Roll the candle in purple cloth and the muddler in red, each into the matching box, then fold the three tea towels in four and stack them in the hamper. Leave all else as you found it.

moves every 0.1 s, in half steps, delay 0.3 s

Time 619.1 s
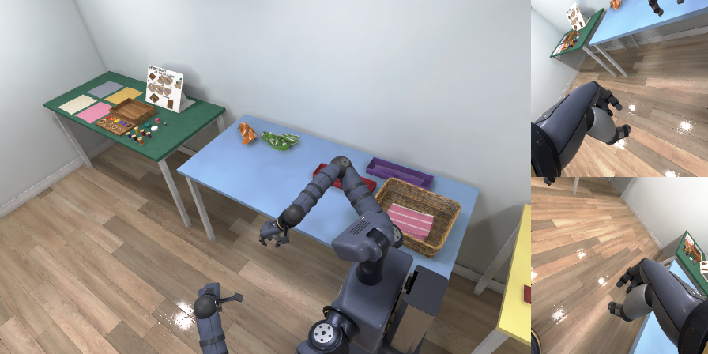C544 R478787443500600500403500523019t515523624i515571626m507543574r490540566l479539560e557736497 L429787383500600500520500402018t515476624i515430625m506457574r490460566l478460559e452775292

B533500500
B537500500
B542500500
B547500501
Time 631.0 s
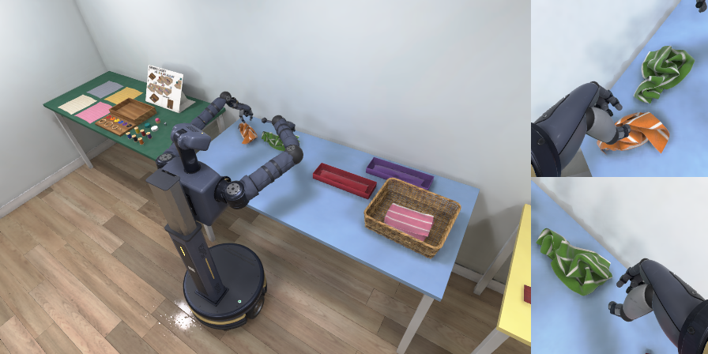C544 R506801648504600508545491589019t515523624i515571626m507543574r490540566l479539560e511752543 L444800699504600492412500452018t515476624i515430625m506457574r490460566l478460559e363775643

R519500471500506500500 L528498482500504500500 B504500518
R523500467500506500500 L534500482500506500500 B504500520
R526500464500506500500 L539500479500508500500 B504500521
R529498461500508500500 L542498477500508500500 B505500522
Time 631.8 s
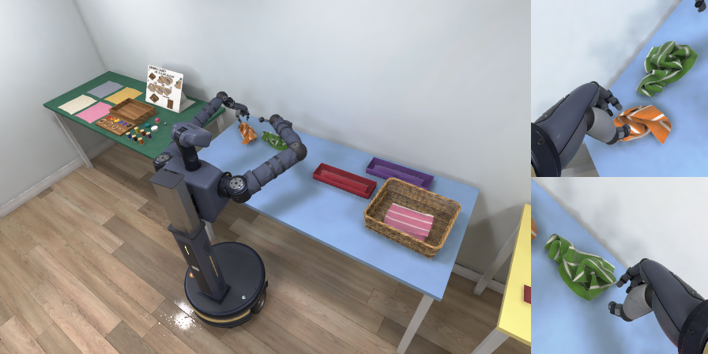C544 R502801651504600508542491590019t515523624i515571626m507543574r490540566l479539560e516752548 L438800701504600492413500450018t515476624i515430625m506457574r490460566l478460559e360775642

R537498455500510500500e520502459 L552498475500508500500 B505500523
R537502455499510499500e520502456 L552500475500510500500 B505500522
R536500457499508499500e519502457 L552500475501510499500 B505500521
R535500458499508501500e518502459 L550500476501508499500 B505500521
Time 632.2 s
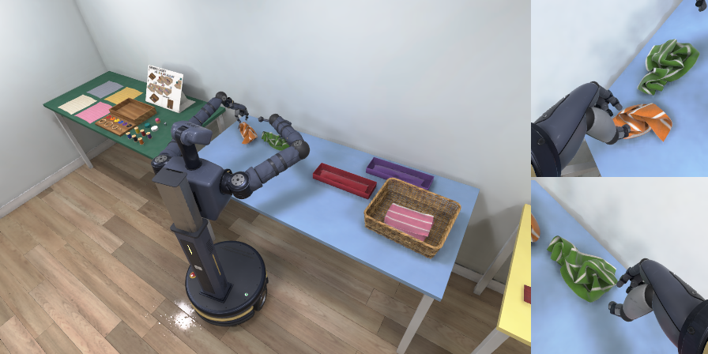C544 R501801652503600508541491591019t515523624i515571626m507543574r490540566l479539560e519752550 L437800701504600492414500449018t515476624i515430625m506457574r490460566l478460559e359773641

R533500460499508501500 L546500478500508500500 B504500519
R530500463500508500500 L543498481500508500500 B503500517
R529500464500508500500 L543498481500506500500 B503500515
R528500468500506500500 L539498482500506500500 B503500513
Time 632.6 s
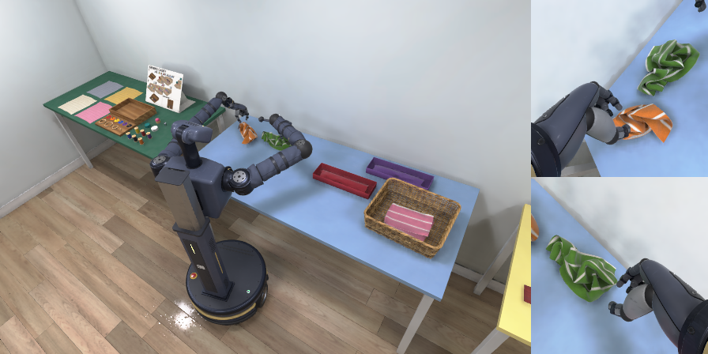C544 R501801652503600508542491591019t515523624i515571626m507543574r490540566l479539560e523752552 L437800701504600493414500450018t515476624i515430625m506457574r490460566l478460559e360772639

R525500474500506500500 L534500485500506500500 B503500511
R522500477 L528500488500504500500 B502500509
R517498480500504500500 L525500491500504500500 B501500506
R512498484 L521500493500504500500
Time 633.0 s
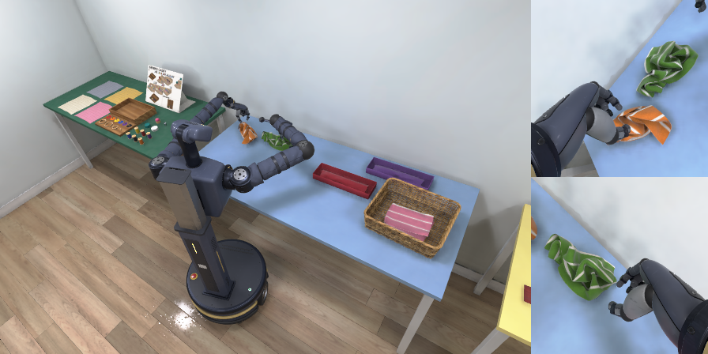C544 R503801651504600508542491590019t515523624i515571626m507543574r490540566l479539560e525754551 L439800700504600492413500451018t515476624i515430625m506457574r490460566l478460559e363771638

R512498487500504500500 L518498493
R510500490 L513498496501502499500
R504500496 L508500497
R503500497
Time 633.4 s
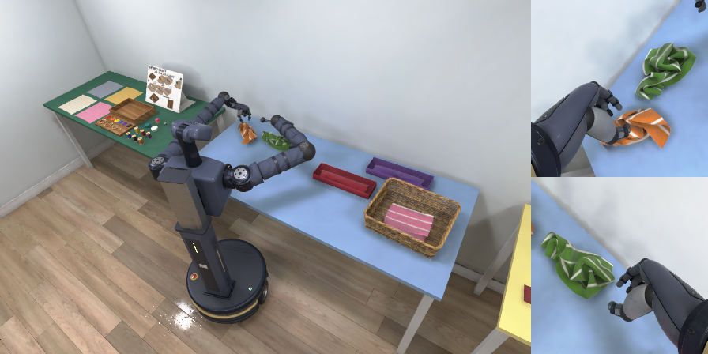C544 R504801649504600508544491590019t515523624i515571626m507543574r490540566l479539560e526755550 L442800700504600492412500452018t515476624i515430625m506457574r490460566l478460559e367769636

hold
L500500500
hold
hold
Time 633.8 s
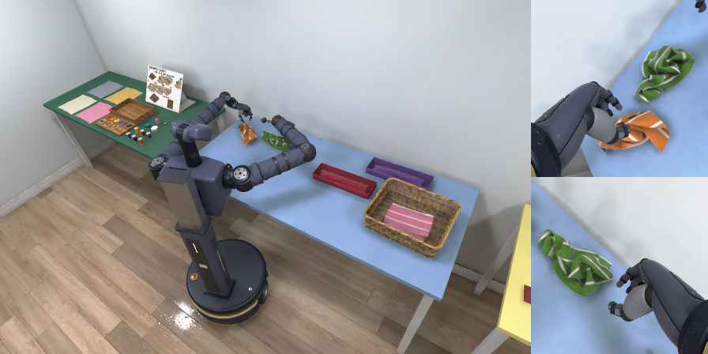C544 R506801648504600508544491589019t515523624i515571626m507543574r490540566l479539560e527755548 L443800699505600493412500452018t515476624i515430625m506457574r490460566l478460559e368769636

hold
R503502517500506500500t500494500i500506500
R506504534499510501500
R508508547499514501500
R510512554499516501500
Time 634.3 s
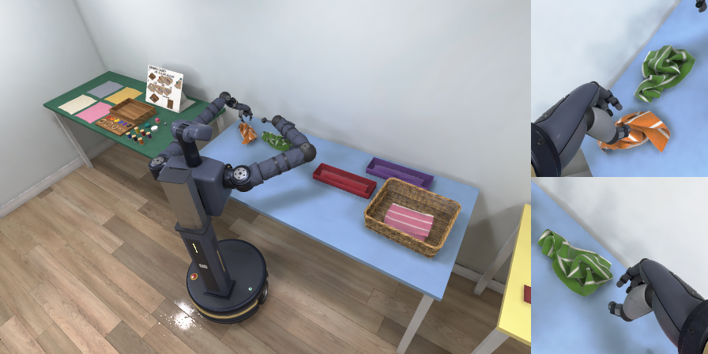C544 R506801648504600508544491589019t515523624i515571626m507543574r490540566l479539560e527755548 L444800699505600493412500452018t515476624i515430625m506457574r490460566l478460559e368769636

R512514559500518500500
R514518561499520499500
R515522562497522500500e464500563
R515526562499522501500e460502564
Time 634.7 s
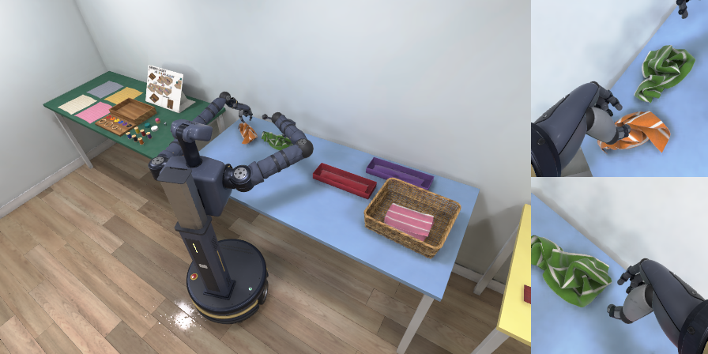C544 R508803657503600507553493584027t515518624i515576626m507543574r490540566l479539560e524755557 L444800699505600493412501452018t515476624i515430625m506457574r490460566l478460559e368769636

R517528560500522500500
R517530558499522501500
R517532555497522503500
R515534551497520503500
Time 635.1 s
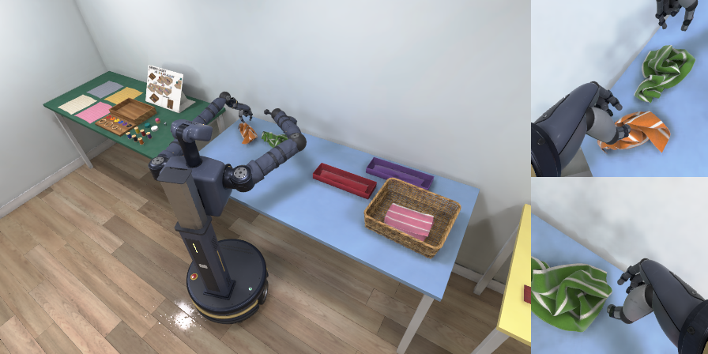C544 R511807670503600504566495575027t515518624i515577626m507543574r490540566l479539560e516755571 L444800699505600493412501452018t515476624i515430625m506457574r490460566l478460559e368769636

R514538546497516503500
R514538541497514503500
R512534534499514501500
R509528525499512501500
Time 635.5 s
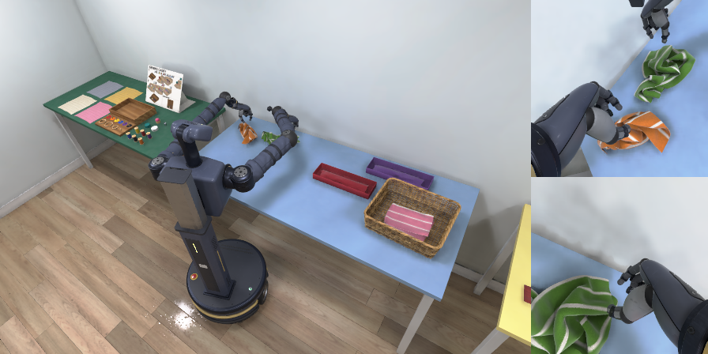C544 R515815682501600502577498564027t515518624i515577626m507543574r490540566l479539560e506760585 L444800699505600493412501452018t515476624i515430625m506457574r490460566l478460559e368769636

R506516514
hold
hold
hold
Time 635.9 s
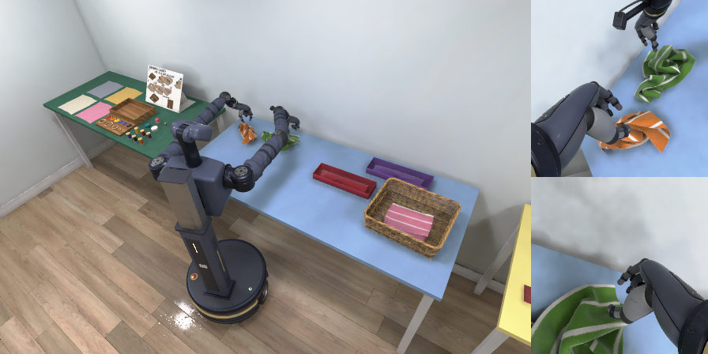C544 R517822689499600499583501556027t515518624i515577626m507543574r490540566l479539560e494766595 L444800699505600493412501452018t515476624i515430625m506457574r490460566l478460559e368769636

hold
R499500501
hold
R497500500
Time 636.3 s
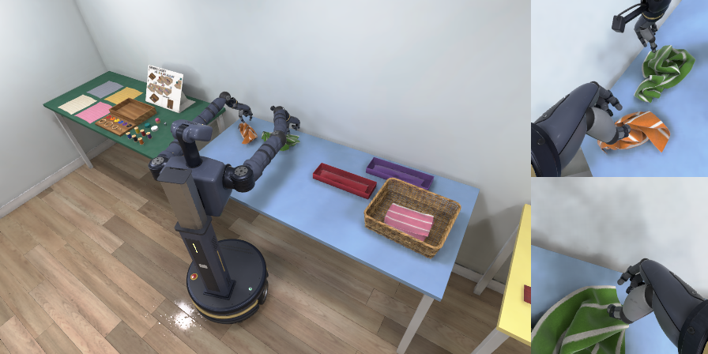C544 R517823690499600499583501556027t515518624i515577626m507543574r490540566l479539560e493767596 L444800699505600493412501452018t515476624i515430625m506457574r490460566l478460559e368769636

hold
hold
hold
R503500497504508501500t500503500i500497500
R507500496510516504500t500508499i500492499m500500499r500500498l500501499
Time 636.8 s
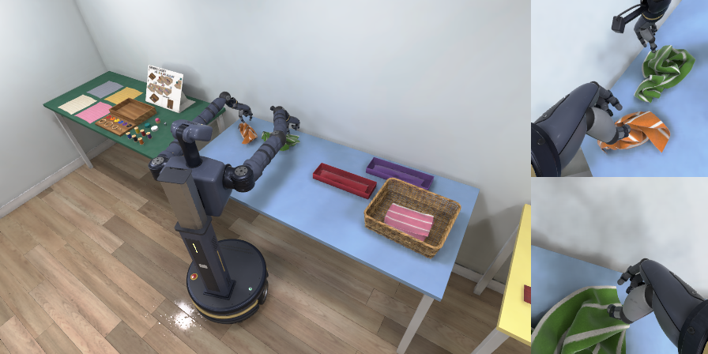C544 R517823690499600499583501556027t515518624i515577626m507543574r490540566l479539560e493767596 L444800699505600493412501452018t515476624i515430625m506457574r490460566l478460559e368769636

R508504494511520505500t500503500i500497500m499500500r500501500l500501500
R508508494513522507500t500506499i500494499m500500499r500500499l500500499
R507514496516526507500t500498500i500501500m500500501r500500501l500500501e510498493
R506516494517528505500e511498494
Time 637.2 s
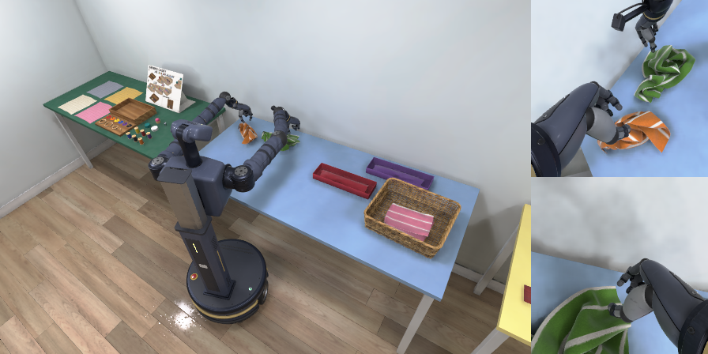C544 R518823690498600504587500549020t515522624i515571625m507543573r490540565l479539559e494767595 L443800699505600493412501452018t515476624i515430625m506457574r490460566l478460559e368769636

R503518494516528507500t500497501e511508491
R501522496516528507500e506514497
R500524500511520505500
R500526503
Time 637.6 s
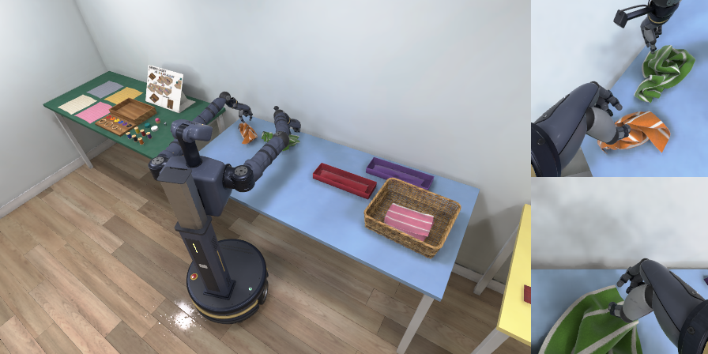C544 R519826689495599516595499531021t515522624i515572625m507543574r490540566l479539560e497767593 L443800699505600493412501452018t515476624i515430625m506457574r490460566l478460559e368769636

R497526506501502501500
R497524506
R499514504
hold
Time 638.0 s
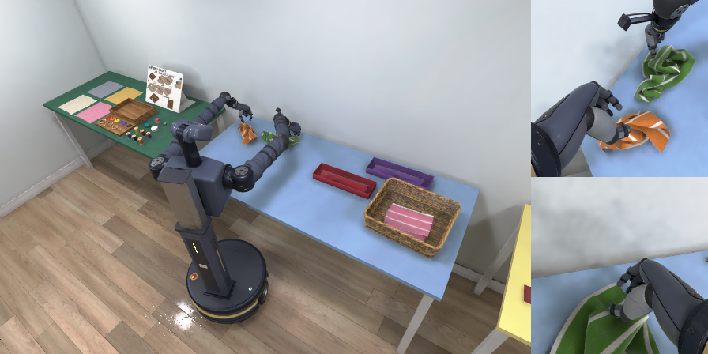C544 R519831690494597523598501520022t515521625i515572625m506543574r490540566l479539560e497770593 L443800699505600493412501452018t515476624i515430625m506457574r490460566l478460559e368769636

hold
hold
R500502500
R499504501
R499508501
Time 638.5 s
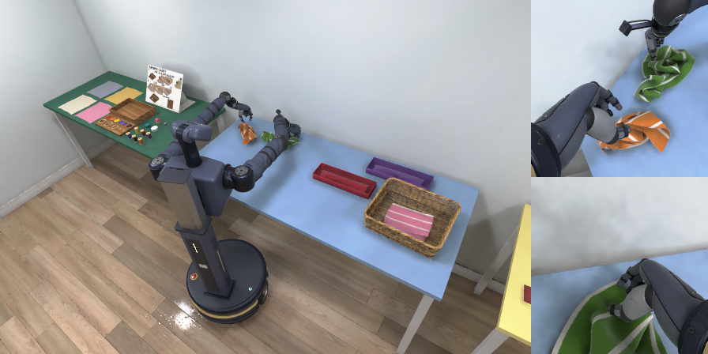C544 R519834690494597524598501520022t515521625i515572625m506543574r490540566l479539560e495772594 L444800699505600493412501452018t515476624i515430625m506457574r490460566l478460559e368769636

R499510501
hold
Ri499501500
hold
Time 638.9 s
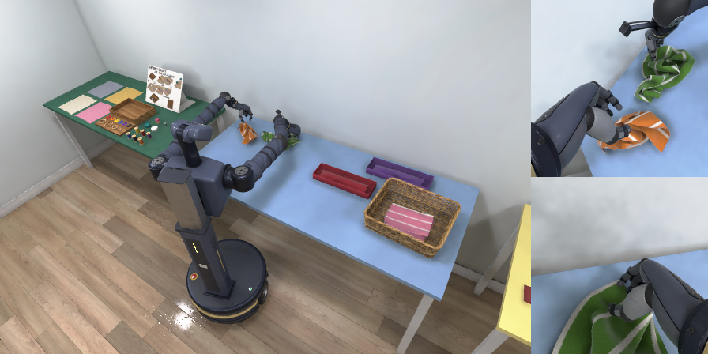C544 R519834691494597524598501520022t515521625i515572625m506543574r490540566l479539560e495773594 L443800699505600493412501452018t515476624i515430625m506457574r490460566l478460559e368769636

hold
Rt500505500i500496500
hold
Rt500505500i500495500
Rt500505500i500495500
hold
Rt499505500i500495500
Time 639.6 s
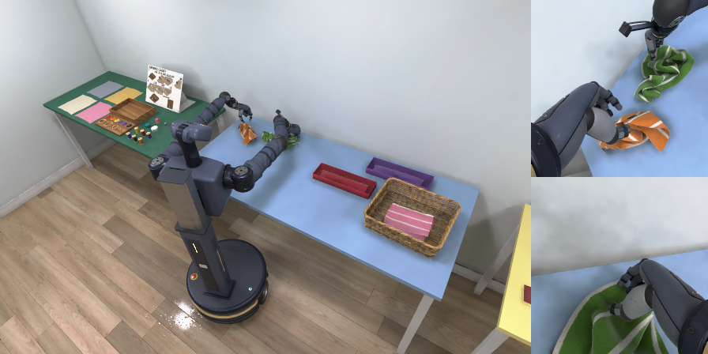C544 R519834691494597524598501520018t515524625i515570625m507543574r490540566l479539560e495773594 L443800699505600493412501452018t515476624i515430625m506457574r490460566l478460559e368769636

Rt499505500i500495500
Rt499505500i500495500
Rt499505500i500495500
R501512501t499505500i501495500
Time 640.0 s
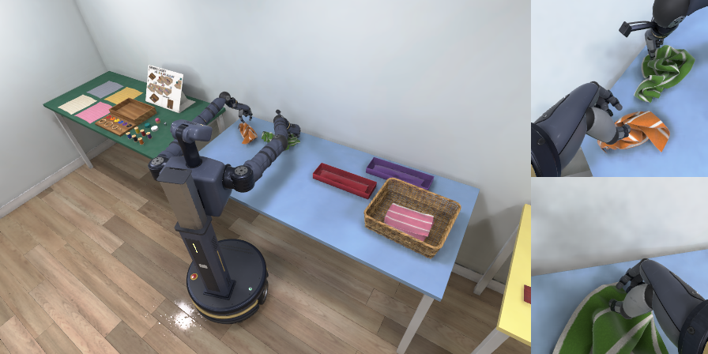C544 R519834691494597524598501520011t516528625i515566625m507543574r490540566l479539560e495773594 L443800699505600493412501452018t515476624i515430625m506457574r490460566l478460559e368769636

Rt499505500i501495500
R500510500t499506500i501495500
Rt499506499i500495500
R503512500t499506499i500495500
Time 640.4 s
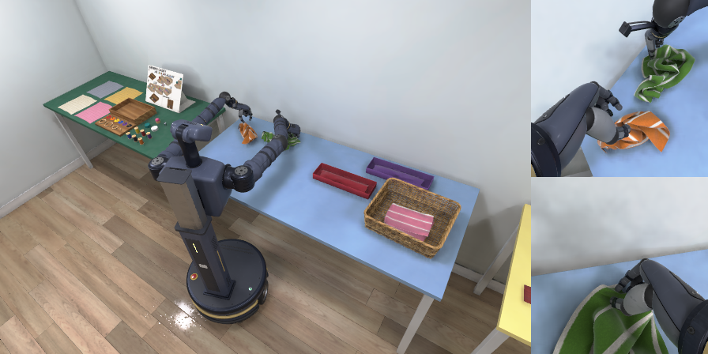C544 R519834691494597524598501520003t516534625i516559625m507543574r490540566l479539560e495773594 L443800699505600493412501452018t515476624i515430625m506457574r490460566l478460559e368769636

Rt499506499i501495499
R501510499i501494499
Rt499504499i500496499
R503512500t499508497i501491497m500500499r500500499l500500499
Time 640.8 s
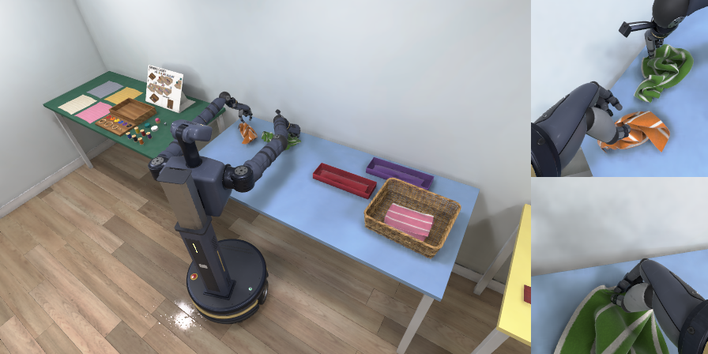C544 R519834691494597524598501520000t516538625i516554626m506543574r490540566l479539560e495773594 L443800699505600493412501452018t515476624i515430625m506457574r490460566l478460559e368769636

Rt500513495i502487495m500500497r500500497l501500497
Rt500515495i502486495
Rm500500497r500500497l501500497
Rm500500497r500500497
Rm500500497l500500498
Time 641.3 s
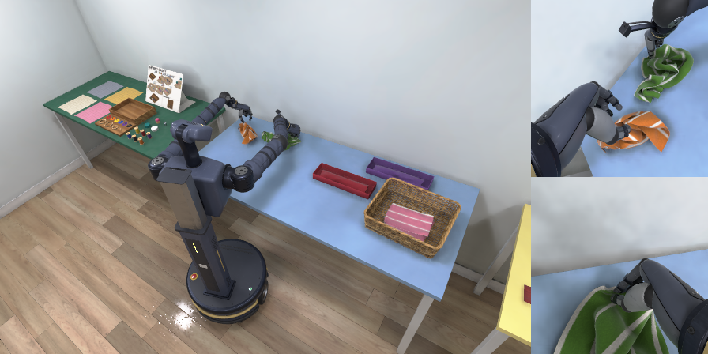C544 R519834691494597524598501520000t516538625i516553626m507543572r490540564l479539558e495773595 L443800699505600493412501452018t515476624i515430625m506457574r490460566l478460559e368769636

Rm500500497r500500497l500500498
Rm500500497l500500498
Rm500500497r500501497l500501498
Rm500500497l500501498
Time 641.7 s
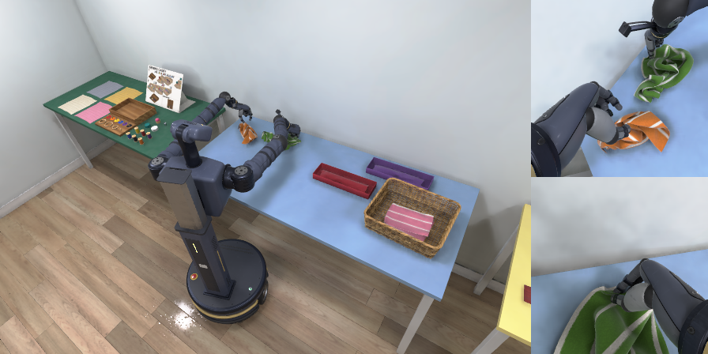C544 R519834691494597524598501520000t516538625i516553626m507543569r490540561l479540555e495773595 L443800699505600493412501452018t515476624i515430625m506457574r490460566l478460559e368769636

Rr500501498l500501498
Rm500501498r500501498l500501498
R501500499
R501498496m500501499r499501499l500501499
R501492493m500501499r499502499
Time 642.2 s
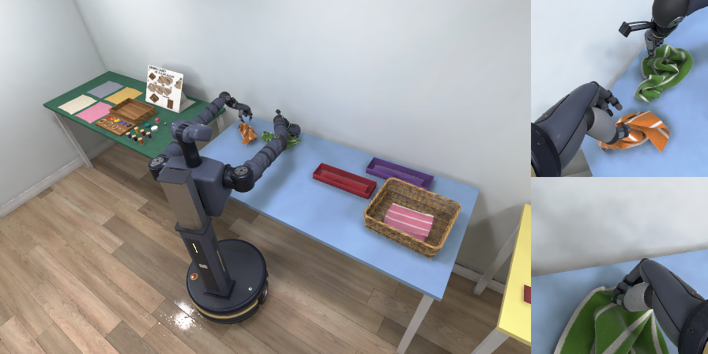C544 R519834691494597524598501520000t516538625i516553626m507543564r490541558l478541552e495773595 L443800699505600493412501452018t515476624i515430625m506457574r490460566l478460559e368769636

R501482490t500512497i502490497
R501472490t500509498i501493498m500500501r500500501l501500501
R501472490t500509497m500499503r500499502l501499502
R501474490r500499503
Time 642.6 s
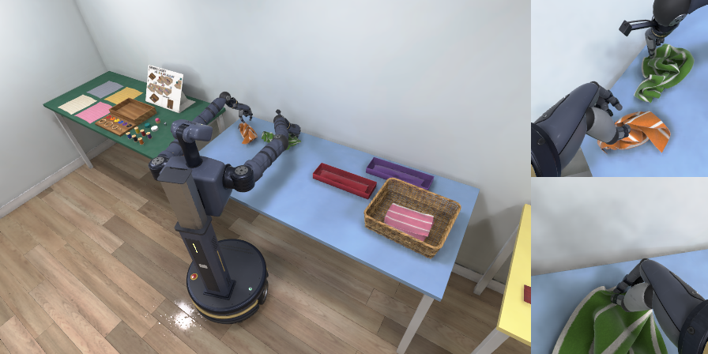C544 R519834690494597523598501520000t516538625i516553626m507545563r490542556l478542551e496772594 L444800699505600492412500452018t515476624i515430625m506457574r490460566l478460559e368769636

R501478490m500499503l500499502
R500482494i501493498
Rr500500501
hold
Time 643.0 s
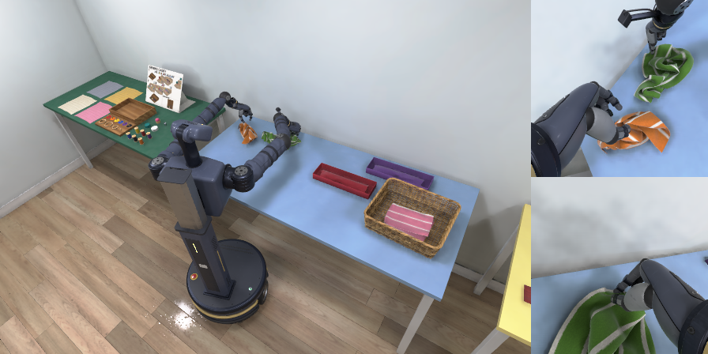C544 R519828688494597524598501520000t515538625i516552626m507544565r490542558l479541552e499769591 L444800699505600493412501452018t515476624i515430625m506457574r490460566l478460559e368769636

R500500500499500499500
hold
hold
R500498497
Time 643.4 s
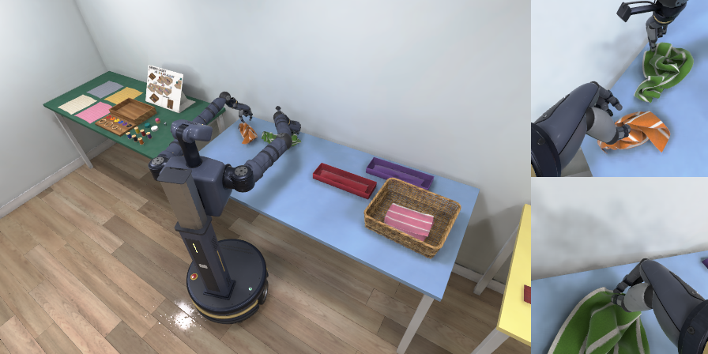C544 R519826687494597524598501520000t515538625i516552626m507544567r490542559l478541554e500768590 L444800699505600493412501452018t515476624i515430625m506457574r490460566l478460559e368769636

R501490493500496500500
R505478486499494499500
R508468480497492497500
R508466477499490496500
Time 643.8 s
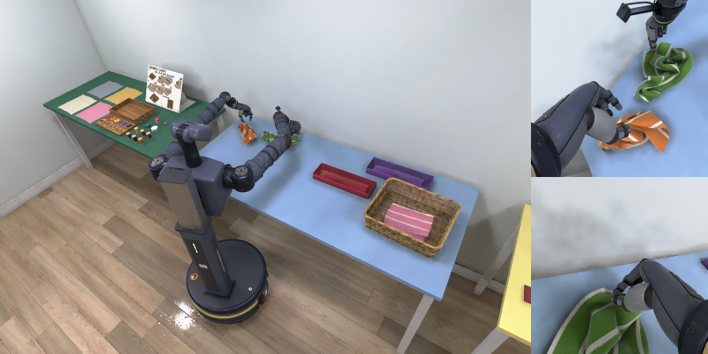C544 R519826687495597523598500520000t515538625i516552626m507544567r490542559l478541554e500768590 L443800699505600493412501452018t515476624i515430625m506457574r490460566l478460559e368769636

R509464476499490496500
R511464471497488497500e530474465
R511462469497488497500e530472463
R511464463496486496500e530474463
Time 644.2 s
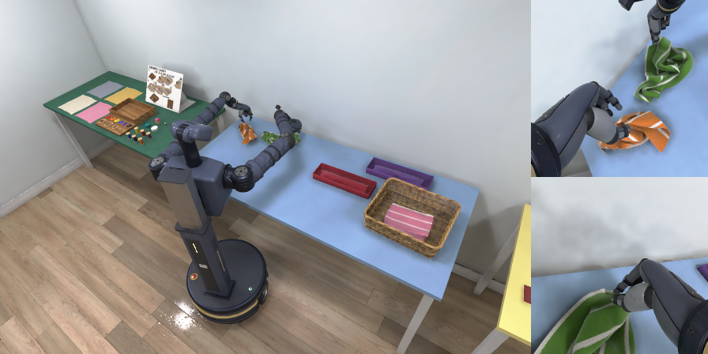C544 R521820683496597522597499526000t515538625i516552626m507544567r490542559l478541554e505764586 L443800699505600492412501452018t515476624i515430625m506457574r490460566l478460559e368769636

R512468459496486496500
R513470457499486496500
R515472456500488497500
R516474452500488497500
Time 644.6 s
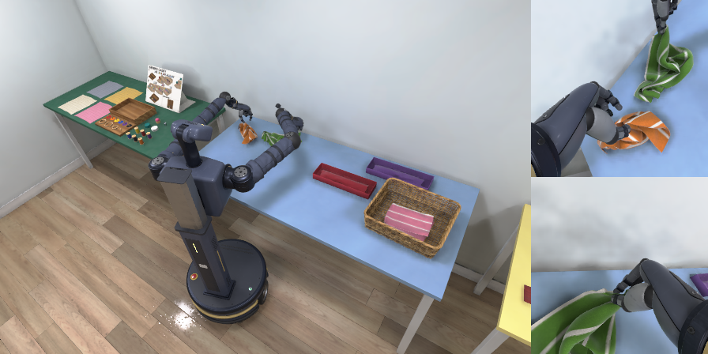C544 R523812677497598519594496535000t515538625i516552626m507544567r490542559l478541554e512759578 L443800699505600492412500452018t515476624i515430625m506457574r490460566l478460559e368769636

R516474446500488497500
R516478443501488499500
R514480442501488499500
R514484442500488500500
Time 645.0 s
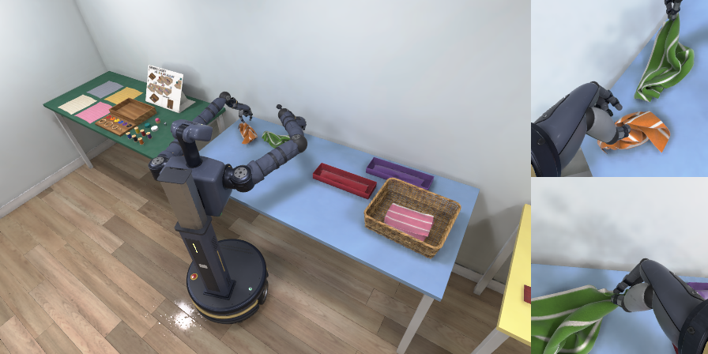C544 R526806667498598519590494543000t515538625i516552626m507544567r490542559l478541554e519756567 L444800699505600492412500452018t515476624i515430625m506457574r490460566l478460559e368769636

R513490443499488499500e521500437
R514494445500488497500e519500437
R515498447500488500500
R513500449499488501500
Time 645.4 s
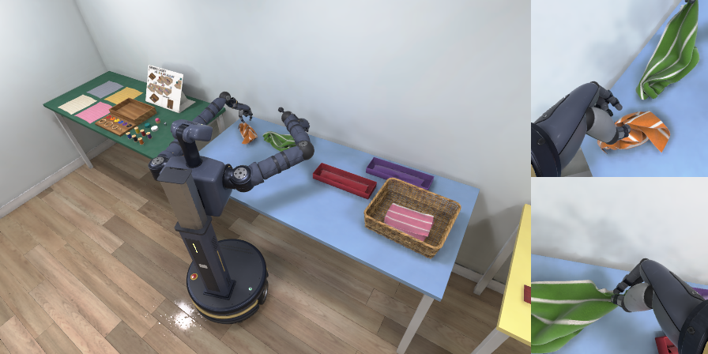C544 R529802654497598519586492551000t515538625i516552626m507544567r490542559l478541554e526757552 L444800699505600492412500452018t515476624i515430625m506457574r490460566l478460559e368769636

R513500452500490500500
R513498454500490500500
R510498457500490500500
R508500460500492500500
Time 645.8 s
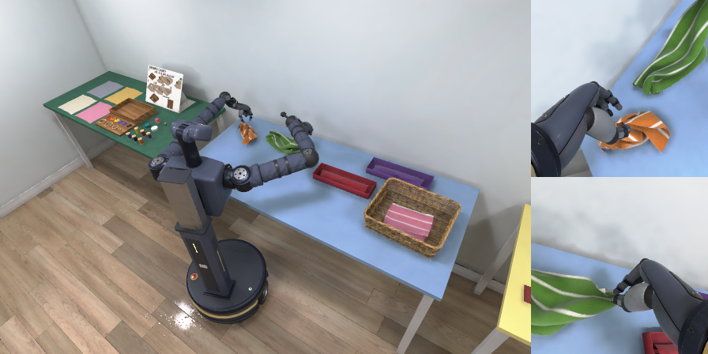C544 R532801643497598519581492559000t514538625i516552626m507544567r490542559l478541554e529758539 L444800699505600493412501452018t515476624i515430625m506457574r490460566l478460559e368769636

R509500464499494501500
R508500472499494501500
R504500484
R500500494500498500500
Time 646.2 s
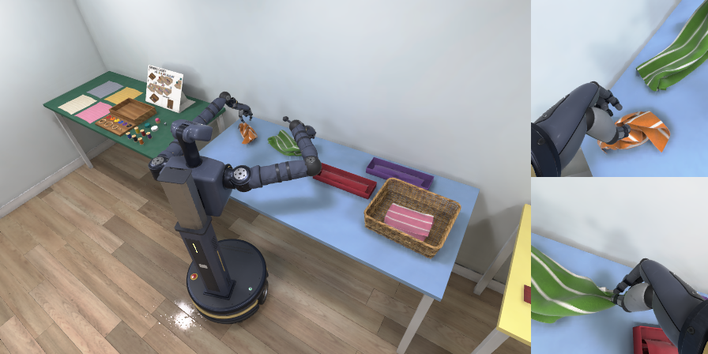C544 R534801633496598519576491564000t514538625i516552626m507544567r490542559l478541554e531761528 L444800699505600493412500452018t515476624i515430625m506457574r490460566l478460559e368769636

hold
R500500500
hold
hold
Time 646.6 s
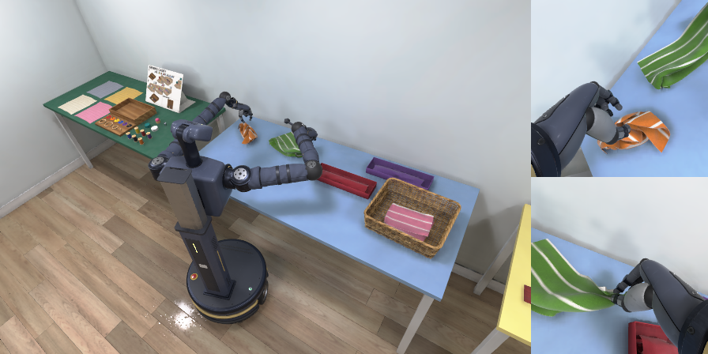C544 R535801629494598519574492566000t514538625i516552626m507544567r490542559l478541554e531762524 L444800699505600493412500452018t515476624i515430625m506457574r490460566l478460559e368769636

R497500503 L496500501 B500500499
R497500506 L494500503 B499500497
R497500509 L494500506500498500500 B498500495
R497498511500498500500 L494498506 B497500492
R496498516 L492498509500498500500 B497500489
R493498521500496500500 L486500512500498500500 B496500487
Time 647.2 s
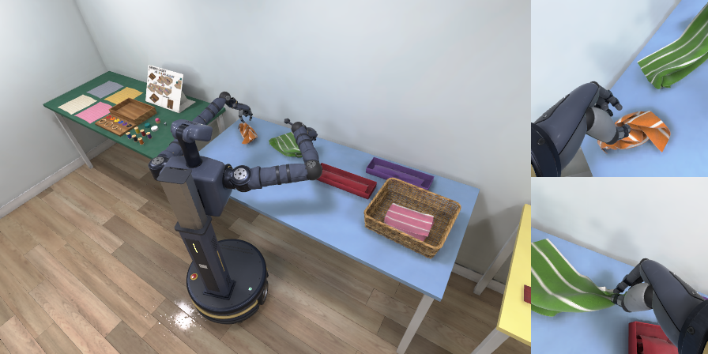C544 R536801629495598518575492566000t514538625i516552626m507544567r490542559l478541554e531762524 L443800699505600492412500453018t515476624i515430625m506457574r490460566l478460559e368769636

R489500529 L481500517500496500500 B495500486
R484500534501496499500 L474500522500496500500 B494500484
R481498540501494499500 L468498522500494500500 B494500482
R481498543500494500500 L467500523500494500500 B493500480
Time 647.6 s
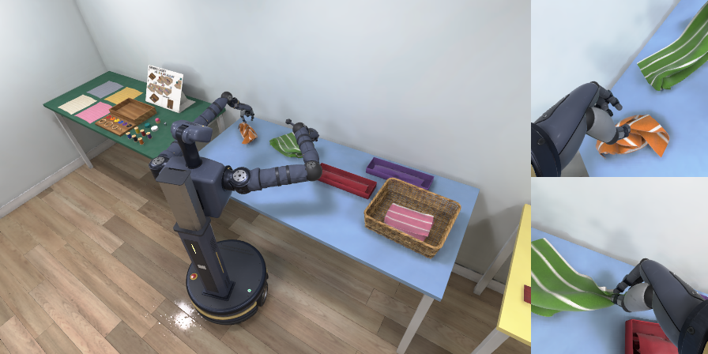C544 R538801627495598518576492565000t514538625i516552626m507544567r490542559l478541554e530761522 L447800698504600492411500454018t515476624i515430625m506457574r490460566l478460559e371768635

R480500547500494500500e495484545 L464500526500494500500 B493500479
R478500551500492500500 L460500528500492500500 B493500478
R477498556501492499500 L455500529500492500500 B492500477
R474500559500492500500 L453502532500492500500 B492500476
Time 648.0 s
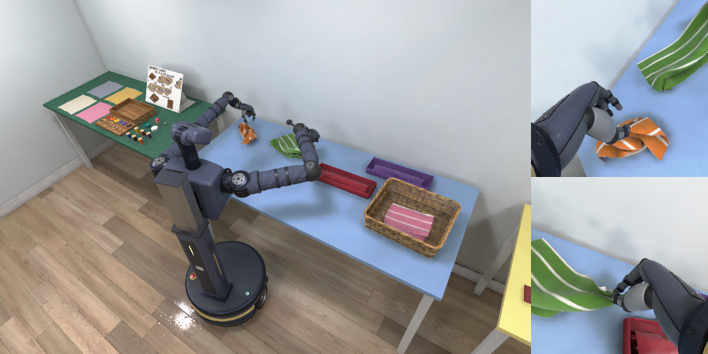C544 R539801625495598518577492564000t514538625i516552626m507544567r490542559l478541554e529760520 L449800698504600492411500455018t515476624i515430625m506457574r490460566l478460559e373768634

R473498560501492501500 L451500531500490500500 B492500476
R472498561501490501500 L450498532500490500500 B492500476
R470500563501490499500 L448500534500490500500 B492500476
R470500563501490499500 L448498534500492500500 B492500477
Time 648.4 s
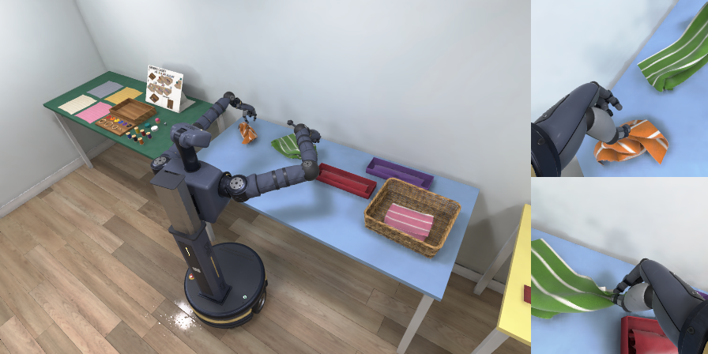C544 R540801624495598518577492563000t514538625i516552626m507544567r490542559l478541554e527757518 L450800697504600492410501456018t515476624i515430625m506457574r490460566l478460559e375768634

R470498563500492500500e486490558 L448500534500492500500 B492500477
R472500561500492500500e484488557 L448500534500490500500 B492500478
R473498560501490499500 L451500531500490500500 B493500479
R474500556500492500500 L450500529500492500500 B494500481
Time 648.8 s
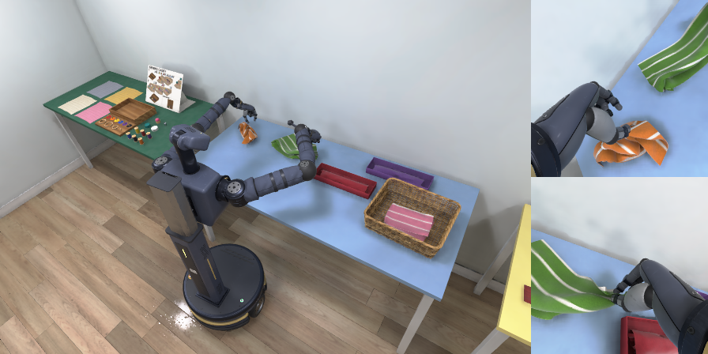C544 R540801624495598519577492563000t514538625i516552626m507544567r490542559l478541554e523756518 L451800697505600492410501456018t515476624i515430625m506457574r490460566l478460559e375769634

R474500553500492500500 L454500528500492500500 B494500482
R474500550501492499500 L457502525500492500500 B494500484
R475498546501494499500 L459500522500494500500 B495500486
R478498540500494500500 L461498521500494500500 B496500488
